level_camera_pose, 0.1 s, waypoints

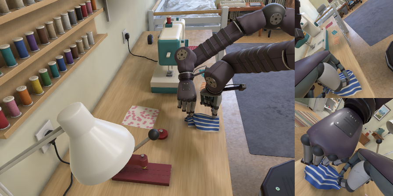R 132 618 790, -1 99 -10, -7 -10 -99, 0, tips 15 27 139, 16 41 139, 7 38 65, -9 37 58, -23 35 52. L 228 618 783, -1 99 -11, -7 -11 -99, 0, tips 15 -34 139, 16 -48 139, 7 -37 65, -10 -36 58, -22 -35 52. Camera 674, -5 55 84, 100 8 0
R533654447499599490493490401000t500500500i500500500m500500500r500500500l500500500 L557654446499599489493489401000t500500500i500500500m500500500r500500500l500500500

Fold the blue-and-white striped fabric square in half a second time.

R533649444498595469494468405000t500508498i501494497r500499500 L557648442498595469494468405000t500494499i501505498m500500501l500501501
